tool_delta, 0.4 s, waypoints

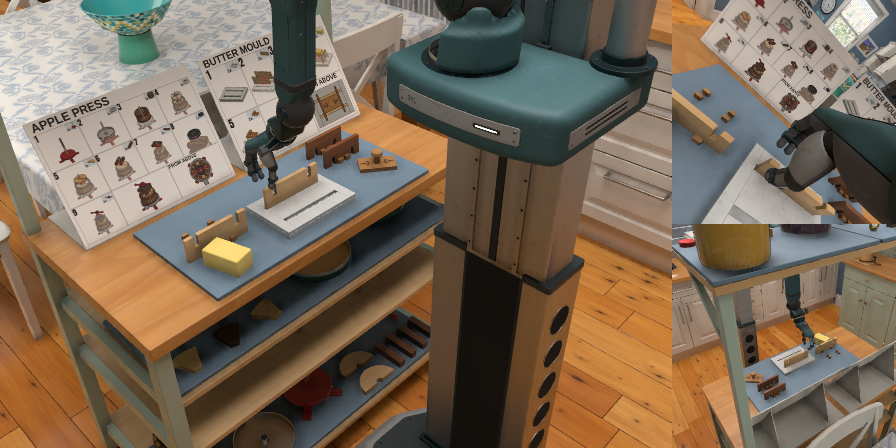R -197 846 1347, 0 100 0, -69 0 72, 34, tips 15 22 124, 22 71 125, 4 71 125. Base. Camera 961, -3 59 81, 100 4 0

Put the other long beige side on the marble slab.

R500500500500499500499t500500500i500500500m500500500 B601500505
